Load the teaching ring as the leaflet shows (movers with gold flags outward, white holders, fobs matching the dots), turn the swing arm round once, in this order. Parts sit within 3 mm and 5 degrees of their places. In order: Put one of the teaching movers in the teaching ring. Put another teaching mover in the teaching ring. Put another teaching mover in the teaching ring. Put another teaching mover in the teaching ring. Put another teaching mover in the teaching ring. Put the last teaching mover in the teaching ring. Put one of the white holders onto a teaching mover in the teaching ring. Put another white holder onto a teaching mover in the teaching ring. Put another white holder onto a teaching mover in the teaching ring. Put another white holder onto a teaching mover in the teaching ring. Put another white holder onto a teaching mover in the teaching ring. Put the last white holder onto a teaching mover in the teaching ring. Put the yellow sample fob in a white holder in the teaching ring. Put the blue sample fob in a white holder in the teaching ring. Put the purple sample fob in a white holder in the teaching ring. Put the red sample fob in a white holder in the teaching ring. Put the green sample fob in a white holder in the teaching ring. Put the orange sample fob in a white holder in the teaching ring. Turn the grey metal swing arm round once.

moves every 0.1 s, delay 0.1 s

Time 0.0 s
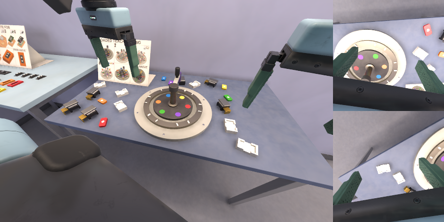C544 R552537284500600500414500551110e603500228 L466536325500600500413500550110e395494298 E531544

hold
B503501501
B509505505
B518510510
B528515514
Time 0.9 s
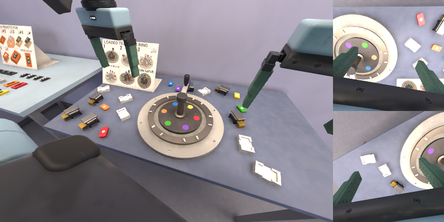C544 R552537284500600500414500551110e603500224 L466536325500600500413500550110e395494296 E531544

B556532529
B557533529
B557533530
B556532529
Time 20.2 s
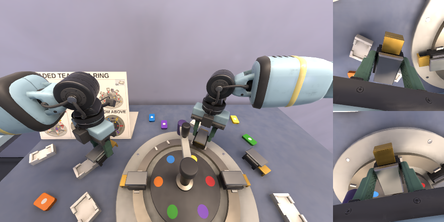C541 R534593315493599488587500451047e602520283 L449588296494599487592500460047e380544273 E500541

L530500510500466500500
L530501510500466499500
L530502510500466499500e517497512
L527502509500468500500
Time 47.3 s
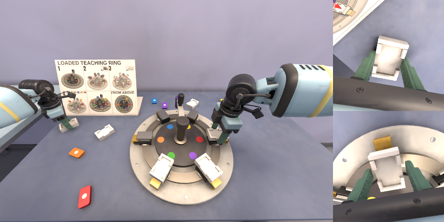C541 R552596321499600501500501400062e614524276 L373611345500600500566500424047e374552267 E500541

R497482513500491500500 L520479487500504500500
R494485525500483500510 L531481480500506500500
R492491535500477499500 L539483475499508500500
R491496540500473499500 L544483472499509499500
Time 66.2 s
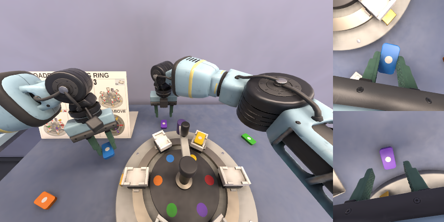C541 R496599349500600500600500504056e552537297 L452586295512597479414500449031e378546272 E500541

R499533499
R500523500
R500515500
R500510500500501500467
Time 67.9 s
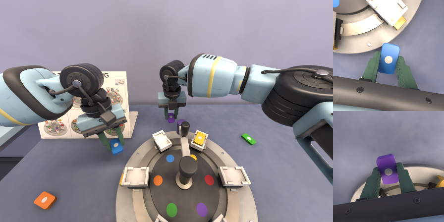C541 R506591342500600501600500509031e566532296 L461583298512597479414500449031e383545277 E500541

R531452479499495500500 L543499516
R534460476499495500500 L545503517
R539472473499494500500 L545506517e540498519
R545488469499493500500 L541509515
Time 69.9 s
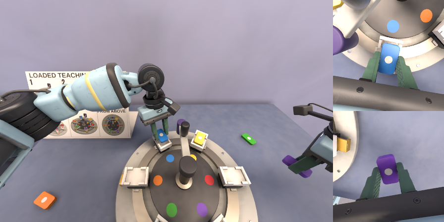C541 R592582283500600500586500551031e645540229 L495588312512597479414500449031e417546294 E500541

hold
L500501500
L501504499
L500508499
L500510500
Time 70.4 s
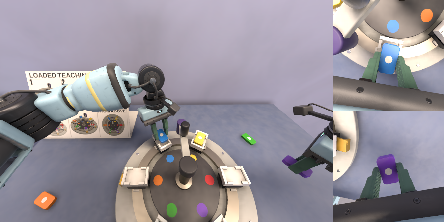C541 R592582283500600500586500551031e645540229 L495589311512597479414500449031e417546294 E500541

L500510500
L500507500
L500505500500500500515
hold
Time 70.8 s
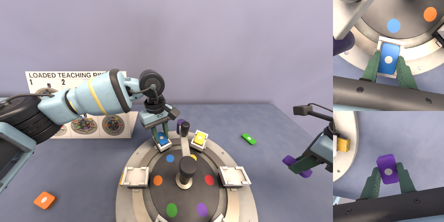C541 R592582283500600500586500550031e645540229 L495593311512597479414500449031e417549294 E500541

hold
hold
R499499500 L500498500
R492494501 L499489500
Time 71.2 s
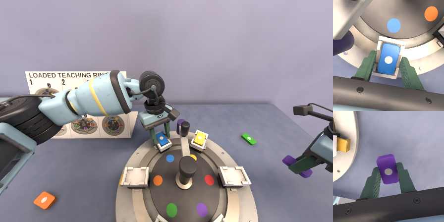C541 R592582283500600500586500550031e645540229 L495593311512597479414500449046e417549294 E500541

R482489501 L495481498501501500500
R470486501 L482481491
R461484502 L467486485502501501510
R453483503 L455493481503501502500e458493485
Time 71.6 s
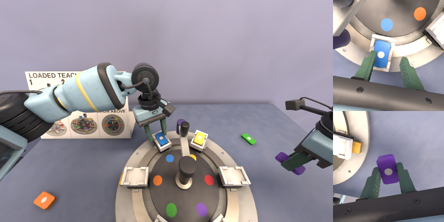C541 R580577284500600500586500550031e642534240 L487586308511598481413500450053e409545292 E500541

R448483503 L449499477503502502500
R446485502e471470545 L448501476503502502500
R446487503e466470543 L448500476503502502500
R446489503e460473542 L447500475503502502500
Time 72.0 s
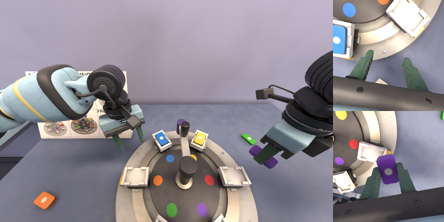C541 R556570285500600500586500550031e629521259 L465585298508599486412501452056e388544281 E500541

R445491503e458476539 L447501475503502503500
R445493503 L447503476503502503500
R445495503 L448505477503502502500
R444498503 L448508476503502502500
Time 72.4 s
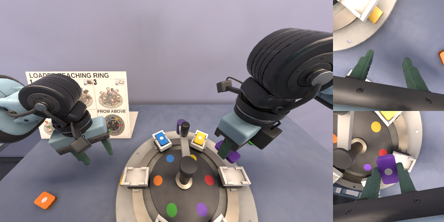C541 R535567286500600500586500550031e614514272 L445586288505599491411500455056e373544267 E500541

R445500503e447487525 L448509476503502502500
R450502503e451490519 L448510476503502502500
R456503503e456495515 L450512477503502502500
R466505502e466499511 L454513479503501502500
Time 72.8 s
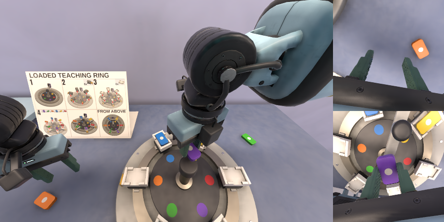C541 R512567287500600500586500550031e591508283 L422591278502600496410501457056e358545241 E500541

R477505501 L460513482502501502500
R489504501 L470511486502501502500
L480509490
L490505495
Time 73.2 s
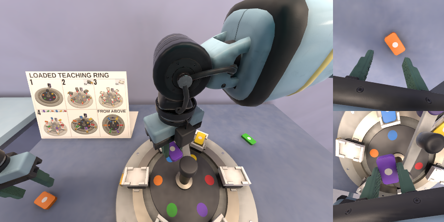C541 R503569288500600500586500550031e580508287 L406596270500600500409500459056e354543213 E500541

hold
hold
L500500500
B499500500
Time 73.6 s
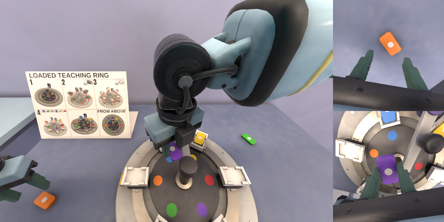C541 R503569288500600500586500550031e581508287 L405597269500600500409500459056e354543211 E500541

L500500500 B494496500
B485489500
B475482500
B467476500
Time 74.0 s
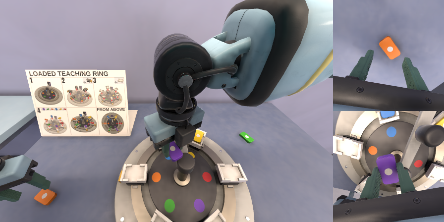C542 R503569288500600500586500550031e580508287 L405597269500600499409500459056e353543212 E500541

B461471500
B457468500
B456468500
B458469500
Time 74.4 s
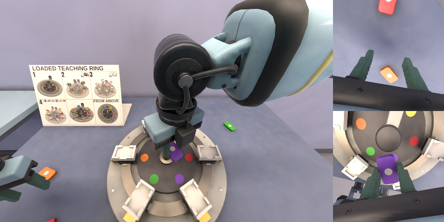C541 R503569288500600500586500550031e580508287 L405597269500600500409500459056e353543212 E500541

B462472501
B468477501
B477483500
B487490500
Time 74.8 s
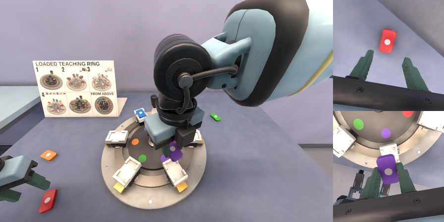C541 R503569288499600500586500551031e580508288 L405597270500600500409500459056e353543212 E500541

hold
hold
hold
hold
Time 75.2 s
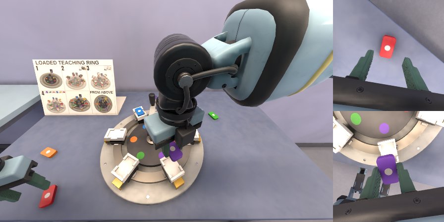C542 R503569288500600500586500550031e581508286 L405597269500600500409500459056e354543211 E500541

hold
hold
hold
R500510500
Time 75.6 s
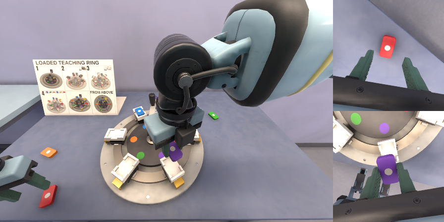C541 R503569288500600500586500551031e580508287 L405597269500600500409500459056e353543211 E500541

R500521500
R500532500
R501538500
R501533500
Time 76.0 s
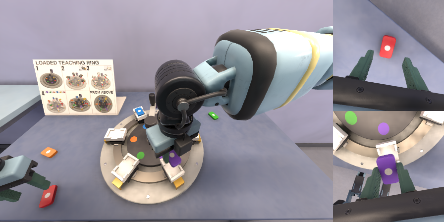C541 R503580288500600500586500551031e580512289 L405597269500600500409500459056e353543211 E500541

R500523500
R500512500
hold
hold
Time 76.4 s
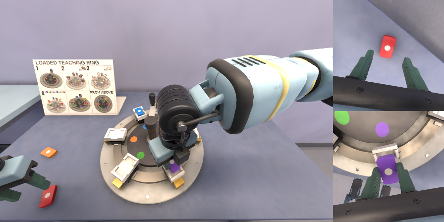C541 R504588288500600500586500551031e579518291 L405597269500600500409500459056e353543211 E500541

hold
hold
hold
R500499501
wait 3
R500505500 L501517501
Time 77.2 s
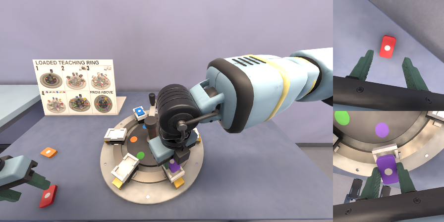C541 R504588288500600500586500551031e579518291 L405597269500600500409500459056e354543211 E500541

R500510499 L501532502500501500500
R500512499 L501532501
R499510500500501500500e497501501 L500524500
R500507500 L500516500
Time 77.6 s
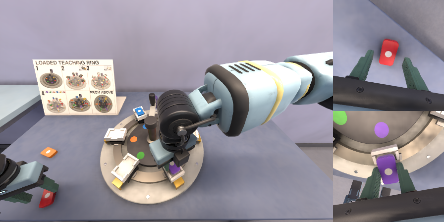C541 R504592288500600500586500550031e579519292 L405608270500600499408500460056e354544213 E500541

R500504500500500500515 L500510500501500500467
hold
hold
L500500500
